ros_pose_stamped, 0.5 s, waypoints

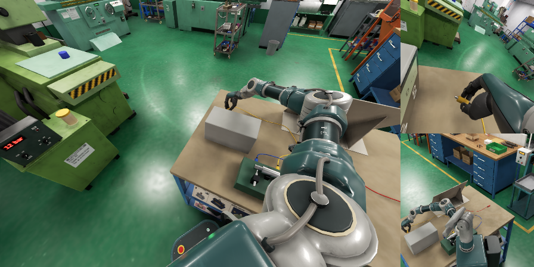R 581 -516 55, -1 13 -99, 100 7 0, 9, tips 15 34 124, 24 57 126, 6 58 125, -10 43 56, -22 42 51. Base. Head -30 52. Camera 118 -44 619, 53 -30 -79, -50 -87 0
pose: {position: {x: 0.5811, y: -0.5157, z: 0.0548}, orientation: {x: -0.679, y: -0.731, z: -0.044, w: 0.047}}
gripper: {position: 0.0090}
thumb: {thumb_x: 0.0147, thumb_y: 0.0335, thumb_z: 0.1243}
index: {index_x: 0.0236, index_y: 0.0568, index_z: 0.1259}
middle: {middle_x: 0.0064, middle_y: 0.0582, middle_z: 0.1253}
ring: {ring_x: -0.0105, ring_y: 0.0426, ring_z: 0.0558}
little: {little_x: -0.0219, little_y: 0.0419, little_z: 0.0508}
base: {forward: 0.0000, left: 0.0000, turn_left: 0.000}
head: {pan: -0.522, tilt: 0.909}

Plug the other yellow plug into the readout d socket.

pose: {position: {x: 0.5907, y: -0.4867, z: 0.0479}, orientation: {x: -0.491, y: -0.869, z: -0.031, w: 0.053}}
gripper: {position: 0.0000}
thumb: {thumb_x: 0.0168, thumb_y: 0.0497, thumb_z: 0.1191}
index: {index_x: 0.0220, index_y: 0.0477, index_z: 0.1224}
middle: {middle_x: 0.0057, middle_y: 0.0514, middle_z: 0.1221}
ring: {ring_x: -0.0107, ring_y: 0.0428, ring_z: 0.0555}
little: {little_x: -0.0214, little_y: 0.0417, little_z: 0.0510}
base: {forward: 0.0001, left: 0.0001, turn_left: 0.000}
head: {pan: -0.520, tilt: 0.908}
